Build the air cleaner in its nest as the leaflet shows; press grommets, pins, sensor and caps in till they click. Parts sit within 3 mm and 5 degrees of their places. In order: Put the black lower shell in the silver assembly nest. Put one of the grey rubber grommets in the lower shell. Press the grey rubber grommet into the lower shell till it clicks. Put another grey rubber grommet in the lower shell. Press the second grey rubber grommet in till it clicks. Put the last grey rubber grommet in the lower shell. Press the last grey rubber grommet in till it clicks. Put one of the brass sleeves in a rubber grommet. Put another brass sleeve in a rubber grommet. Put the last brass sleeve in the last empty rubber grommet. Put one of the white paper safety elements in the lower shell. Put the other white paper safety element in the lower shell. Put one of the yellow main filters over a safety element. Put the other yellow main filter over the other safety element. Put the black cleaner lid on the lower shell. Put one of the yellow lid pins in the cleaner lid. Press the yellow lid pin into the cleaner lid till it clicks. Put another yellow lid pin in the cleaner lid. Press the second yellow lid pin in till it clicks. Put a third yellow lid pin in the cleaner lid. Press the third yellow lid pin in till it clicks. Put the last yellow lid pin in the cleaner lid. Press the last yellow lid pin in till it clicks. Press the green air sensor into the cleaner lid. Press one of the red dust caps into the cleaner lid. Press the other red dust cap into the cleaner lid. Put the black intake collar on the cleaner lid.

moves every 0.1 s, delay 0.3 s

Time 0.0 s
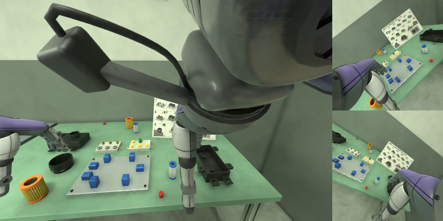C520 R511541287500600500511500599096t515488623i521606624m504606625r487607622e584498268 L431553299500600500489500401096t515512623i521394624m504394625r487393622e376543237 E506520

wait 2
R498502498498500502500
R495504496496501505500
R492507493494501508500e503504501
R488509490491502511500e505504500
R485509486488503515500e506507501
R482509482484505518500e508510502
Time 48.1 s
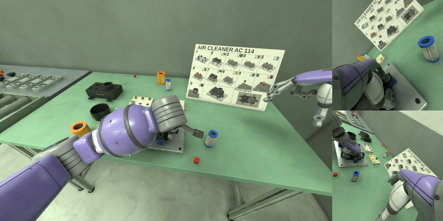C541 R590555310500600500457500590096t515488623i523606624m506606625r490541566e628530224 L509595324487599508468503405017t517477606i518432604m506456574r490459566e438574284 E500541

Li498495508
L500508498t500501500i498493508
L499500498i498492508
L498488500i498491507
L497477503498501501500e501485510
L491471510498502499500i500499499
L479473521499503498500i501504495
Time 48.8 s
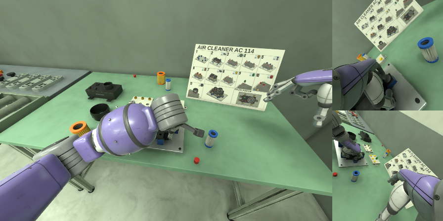C542 R590555310500600500457500590096t515488623i523606624m506606625r490541566e628530224 L509593323486599506468501405020t517477606i516428610m506456574r490459566e439573285 E500541

L470484530499504498500i501505495
L466497534499504498500
L463505537499505497500
L463508536499505497500
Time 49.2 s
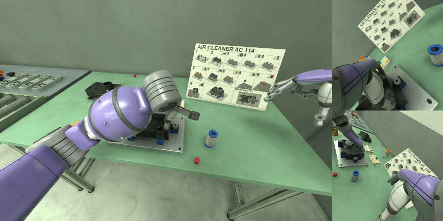C542 R590554310500600500457500590096t515488623i523606624m506606625r490541566e628530224 L503582329488599505465500406021t517478606i516426610m506456574r490459566e433566287 E500541

L463508537500505497500
L464508536500505497500
L464508536499505497500
L464508536499505497500
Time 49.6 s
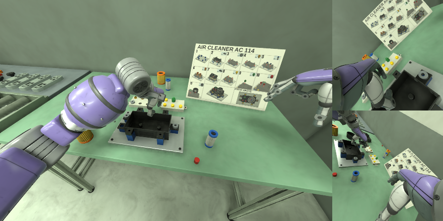C542 R590554310500600500457500590096t515488623i523606624m506606625r490541566e628530224 L487584345492600503458500409020t517478606i517428608m506456574r490459566e422565283 E500541

L463508537500505497500
L464508537500505497500
L466509535500504497500
L468512532500504498500
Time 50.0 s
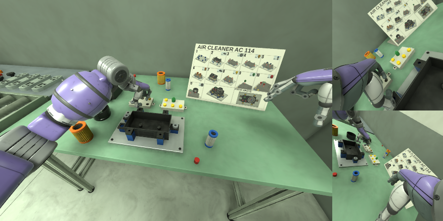C542 R590555310500600500457500590096t515488623i523606624m506606625r490541566e628530224 L472587361497600502451500413020t517478606i517428608m506456574r490459566e419562283 E500541

L476516524500503499500
L488519513
L496516504501501500500
hold
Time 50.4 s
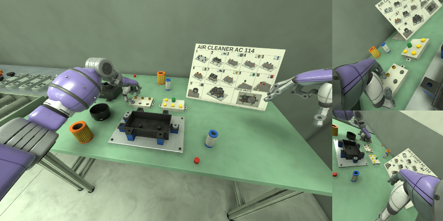C542 R590555310500600500457500590096t515488623i523606624m506606625r490541566e628530224 L458592375501600501445501416020t517478606i517428608m506456574r490459566e423558287 E500541

hold
L500500500
hold
hold
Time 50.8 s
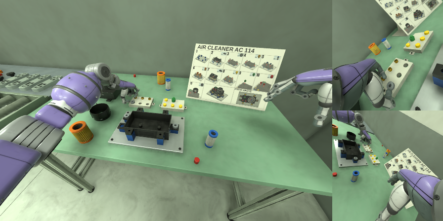C542 R590555310500600500457500590096t515488623i523606624m506606625r490541566e628530224 L456597377501600502444502417020t517478606i517428608m506456574r490459566e424559287 E500541

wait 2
L501506501
L502511501
L502512501
L501510501
L500506500
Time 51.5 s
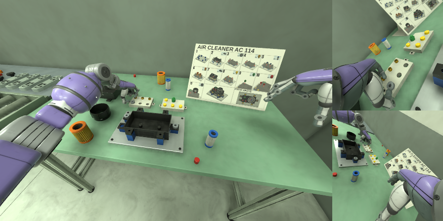C542 R590555310500600500457500590096t515488623i523606624m506606625r490541566e628530224 L456599378501600502444502417020t517478606i517428608m506456574r490459566e425560287 E500541

hold
hold
L500501500
hold
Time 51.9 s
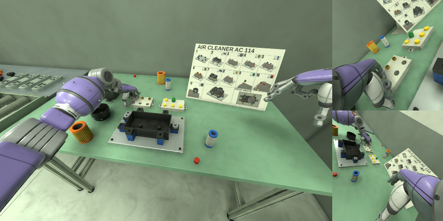C542 R590555310500600500457500590096t515488623i523606624m506606625r490541566e628530224 L456602378501600502444502417020t517478606i517428608m506456574r490459566e425561287 E500541

hold
Lt500497500i501505500
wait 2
Lt500497500i500505500
hold
Lt500497500i500504500
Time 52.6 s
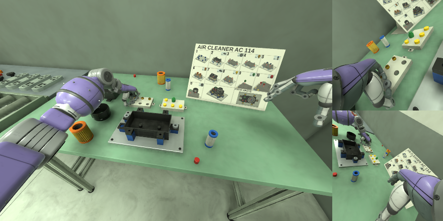C542 R590555310500600500457500590096t515488623i523606624m506606625r490541566e628530224 L456602378501600502444502417015t517475606i518433607m506456574r490459566e425561287 E500541

Lt501497500i501505500
Lt500501500i500501500
Lt500499499i500502499m500500499r500500499
Lt500496499i500503498m500500497r500500497
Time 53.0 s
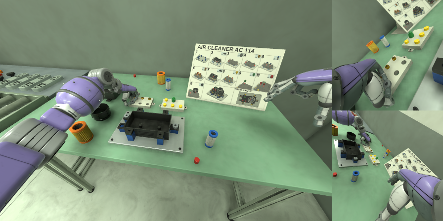C542 R590555310500600500457500590096t515488623i523606624m506606625r490541566e628530224 L456602378501600502444502417011t517472606i518437608m506456574r490459566e425561287 E500541

L500495500i501504498
L500486500500499500500t501495499i501505498m500500497r500500497
L500477495499498500500i501506498m500500497r500500497e491491499
L500471486499496500500m500500497e482492495
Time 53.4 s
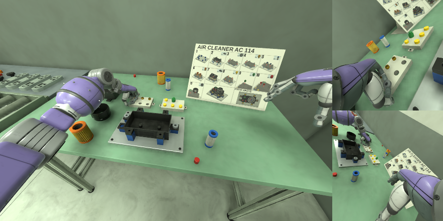C542 R590555310500600500457500590096t515488623i523606624m506606625r490541566e628530224 L456601378501600502444502417009t517471606i518438607m506456571r490459563e425561287 E500541

L499476474498494501500t500496498i501506498m500500497r500500497
L500486461497492501500m500500497
L501493453496491501500m500500497r500499497
L500495449496490501500
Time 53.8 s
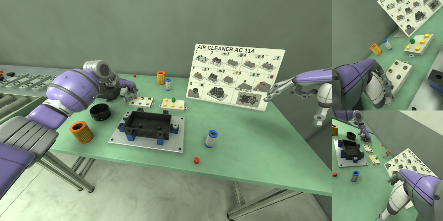C542 R590555310500600500457500590096t515488623i523606624m506606625r490541566e628530224 L456591372500600501449501414007t518470606i518438608m506456568r490459560e418559284 E500541

L500496450496490501500t499497499m500499497r500499498
L500496450496490501500
L500499452496490501500
L500503455496491501500i501506497r500499499
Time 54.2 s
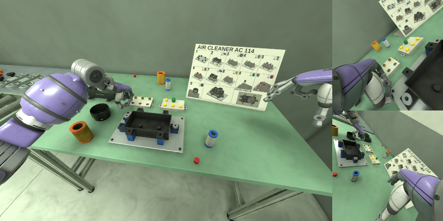C542 R590555310500600500457500590096t515488623i523606624m506606625r490541566e628530224 L456588351499600496462496408007t518469606i518438608m507456564r490458557e406563273 E500541

L500508466496494501500
L500514482497496501500
L501514493
L501508498
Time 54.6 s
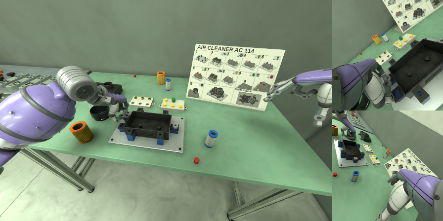C542 R590555310500600500457500590096t515488623i523606624m506606625r490541566e628530224 L456589332498600492474492404007t518469606i518438608m507455563r490457556e399565265 E500541

hold
hold
hold
hold
